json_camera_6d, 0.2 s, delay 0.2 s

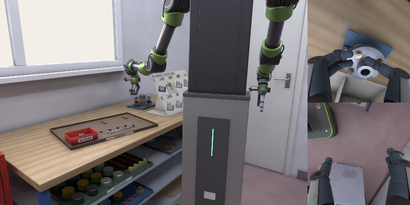R 716 30 1553, 1 97 23, 36 -22 91, 126, tips 0 -75 146, 12 74 147, -12 74 147. L -138 -58 1754, 1 97 23, 34 -22 91, 22, tips 0 20 130, 12 -19 131, -12 -19 131. Base. Camera 436, -1 -97 -23
{"right": {"position": [0.716, 0.030, 1.553], "rotation": [-0.934, -0.072, 0.349, 0.356, -0.215, 0.909], "gripper": 0.126, "thumb": [0.000, -0.075, 0.146], "index": [0.012, 0.074, 0.147], "middle": [-0.012, 0.074, 0.147]}, "left": {"position": [-0.138, -0.058, 1.754], "rotation": [-0.939, -0.066, 0.336, 0.343, -0.219, 0.914], "gripper": 0.022, "thumb": [0.000, 0.020, 0.130], "index": [0.012, -0.019, 0.131], "middle": [-0.012, -0.019, 0.131]}, "base": [0.000, 0.000, 0.000]}

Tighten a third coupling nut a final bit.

{"right": {"position": [0.716, 0.030, 1.553], "rotation": [-0.934, -0.072, 0.349, 0.356, -0.216, 0.909], "gripper": 0.126, "thumb": [0.000, -0.075, 0.146], "index": [0.012, 0.074, 0.147], "middle": [-0.012, 0.074, 0.147]}, "left": {"position": [-0.138, -0.040, 1.758], "rotation": [-0.939, -0.068, 0.336, 0.343, -0.221, 0.913], "gripper": 0.022, "thumb": [0.000, 0.020, 0.129], "index": [0.012, -0.020, 0.131], "middle": [-0.012, -0.019, 0.130]}, "base": [0.000, 0.000, 0.000]}
